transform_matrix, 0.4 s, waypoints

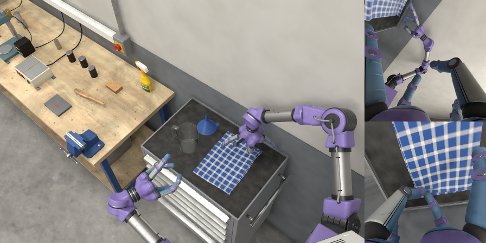R 548 -513 80, 0 0 -100, 52 -86 0, 0, tips 0 -10 178, 138 0 164, 0 9 179, -138 0 164. L 687 -85 328, -37 -93 0, 93 -37 -1, 40, tips 0 30 179, 144 0 159, 0 -29 179, -144 0 159. Camera 166 390 1640, 40 -43 -81, -80 -60 -7
right matrix: 0.855 0.518 0.000 0.548 0.518 -0.855 -0.004 -0.513 -0.002 0.003 -1.000 0.080; gripper: 0.000; thumb: 0.000 -0.010 0.178; index: 0.138 0.000 0.164; middle: 0.000 0.009 0.179; ring: -0.138 0.000 0.164
left matrix: -0.007 0.928 -0.373 0.687 -0.002 -0.373 -0.928 -0.085 -1.000 -0.005 0.004 0.328; gripper: 0.040; thumb: 0.000 0.030 0.179; index: 0.144 0.000 0.159; middle: 0.000 -0.029 0.179; ring: -0.144 0.000 0.159

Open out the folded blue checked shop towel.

right matrix: 0.973 0.232 0.003 0.528 0.232 -0.973 0.003 -0.530 0.003 -0.003 -1.000 0.044; gripper: 0.039; thumb: 0.000 -0.028 0.179; index: 0.146 0.000 0.158; middle: 0.000 0.029 0.179; ring: -0.146 0.000 0.158
left matrix: -0.007 0.928 -0.374 0.687 -0.002 -0.374 -0.928 -0.085 -1.000 -0.005 0.004 0.328; index: 0.147 0.000 0.156; middle: 0.000 -0.030 0.179; ring: -0.147 0.000 0.156
